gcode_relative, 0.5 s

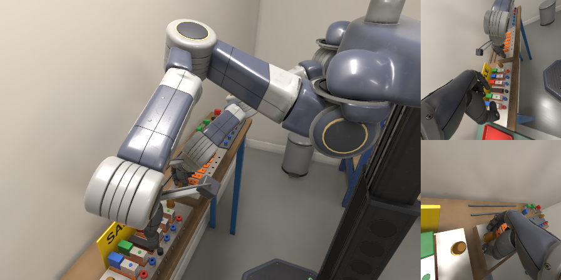R 453 126 35, 1 0 -100, 73 -69 0, 34, tips 15 22 124, 24 71 125, 7 71 125, -10 40 66, -22 39 60. L 368 397 177, 0 0 -100, -58 82 0, 18, tips 17 -23 106, 17 -70 107, 6 -44 74, -10 -40 66, -21 -39 60. Base. Camera 156 661 581, 30 -80 -52, -93 -36 2

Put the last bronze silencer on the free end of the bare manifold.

T1 G91 G1 X-0.5 Y-0.9 Z16.6 A0.0 B0.6 C-0.3 S31.6
T1 M100 (thumb) 1.0 2.4 -0.1
T1 M100 (index) 0.0 -1.2 0.0
T1 M100 (middle) 0.0 -1.6 -0.5
T2 G91 G1 X0.0 Y0.0 Z0.0 A0.0 B0.0 C0.0 S18.5
